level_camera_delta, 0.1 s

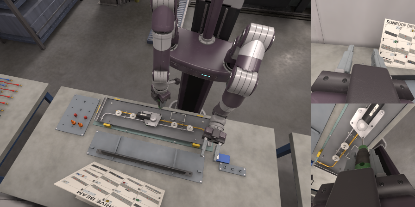R 6 800 471, -1 100 0, -59 -1 81, 31. L 212 796 190, -38 7 -92, -93 0 38, 45. Base. Camera 1015, -2 87 50, 100 2 0

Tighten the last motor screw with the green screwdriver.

R500502500500552500469 L500500500 B500500500
